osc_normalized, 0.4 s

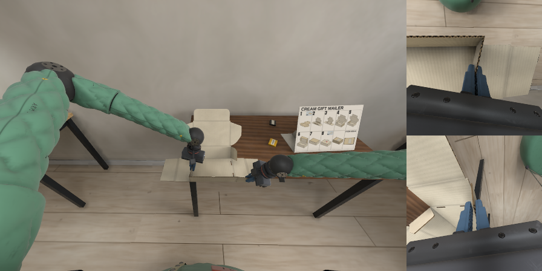R 524 -237 55, 24 38 -89, -97 7 -23, 8. L 581 57 70, -14 9 -99, 23 97 6, 2. Base. Head 0 41. Camera 147 -3 697, 75 0 -67, 0 -100 0

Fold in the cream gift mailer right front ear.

[0.000, 0.000, 0.000, 0.000, 0.000, 0.000, 0.84, 0.009, 0.099, 0.005, -0.095, 0.003, 0.401, 1.00, 0.000, 0.000, 0.000, 0.000, 0.000]
